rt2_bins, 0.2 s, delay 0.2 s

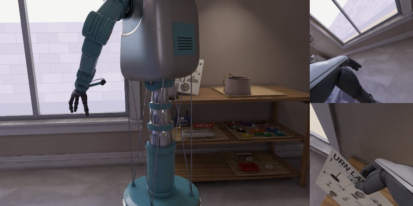R 423 -579 1023, -15 49 -86, 53 -69 -49, 0, tips 17 41 124, 25 52 124, 6 52 124. L 191 375 804, 0 0 -100, -100 0 0, 96, tips 15 12 123, 21 -106 124, 4 -106 125. Base. Camera -842 975 1097, 65 -72 -22, -74 -67 -2

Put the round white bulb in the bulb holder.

0 119 123 136 132 122 128 255 128 128 128 128 128 128 128 128 128 128 128 128 128 128 128 0 128 128 128 128 128 128 128 128 128 128 128 128
